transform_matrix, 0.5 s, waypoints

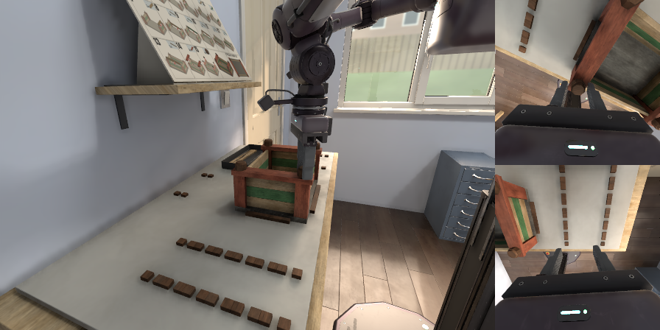R 425 -167 198, 0 0 -100, 17 -98 0, 60. L 354 233 139, 0 0 -100, 47 -89 0, 38. Camera 251 702 323, 43 -83 -34, -89 -45 -3
right matrix: 0.985 0.174 -0.001 0.425 0.174 -0.985 -0.002 -0.167 -0.002 0.001 -1.000 0.198; gripper: 0.060
left matrix: 0.885 0.465 -0.001 0.354 0.465 -0.885 0.000 0.233 -0.001 0.000 -1.000 0.139; gripper: 0.038

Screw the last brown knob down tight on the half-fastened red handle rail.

right matrix: 0.985 0.174 -0.003 0.425 0.174 -0.985 -0.001 -0.167 -0.003 0.001 -1.000 0.197
left gripper: 0.000
